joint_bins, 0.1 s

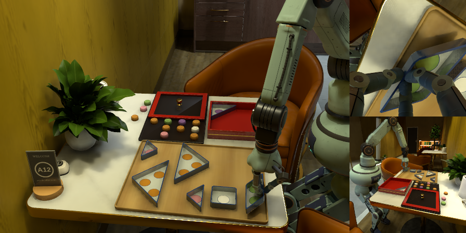R joints -58 33 117 -19 26 67, 198 377 798, 0 0 -100, 99 14 0, 1, tips 0 -15 144, 5 -1 145, -5 -1 145. Torso joints 230. Base. Camera 184 1243 1538, 26 -82 -50, -96 -29 -2

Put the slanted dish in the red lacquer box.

128 128 128 128 128 128 33 128 128 128 128 128 128 128 128 128 128 128 128 128
